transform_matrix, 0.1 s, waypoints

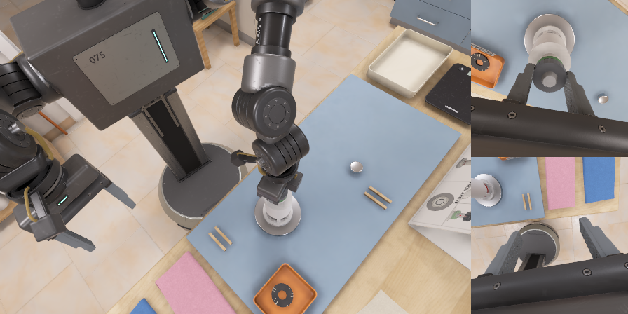R 486 -198 402, 25 7 -96, 26 -97 0, 80. L 562 108 212, 0 0 -100, -43 90 0, 42. Base. Camera 736 -43 840, -44 17 -88, 57 81 -12
right matrix: 0.932 0.260 0.253 0.486 0.251 -0.966 0.069 -0.198 0.263 -0.001 -0.965 0.402; gripper: 0.080
left matrix: -0.903 -0.431 -0.002 0.562 -0.431 0.903 -0.002 0.108 0.003 0.000 -1.000 0.212; gripper: 0.042
base: 0.000 0.000 0.000

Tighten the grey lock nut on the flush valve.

right matrix: 0.932 0.260 0.254 0.485 0.251 -0.966 0.070 -0.198 0.263 -0.001 -0.965 0.402; gripper: 0.081
left matrix: -0.896 -0.444 -0.002 0.563 -0.444 0.896 -0.002 0.108 0.002 -0.001 -1.000 0.212; gripper: 0.064
